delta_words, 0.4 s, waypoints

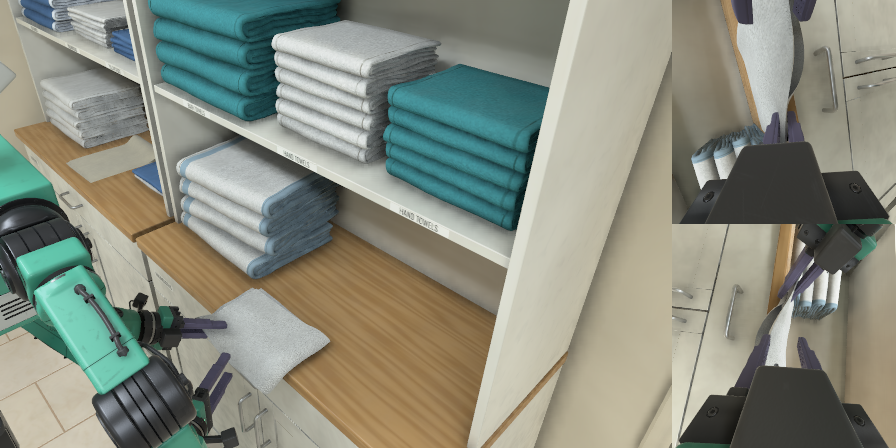R -213 790 694, 25 8 97, 2 -100 8, 40. L -247 798 810, 77 45 45, -39 89 -22, 10. Camera 810, 0 55 84, 100 0 0

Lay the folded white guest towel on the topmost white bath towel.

R left 4 down 14 away 18 tipaway 4 tipright 1 close 1 L down 2 tipaway 0 close 9
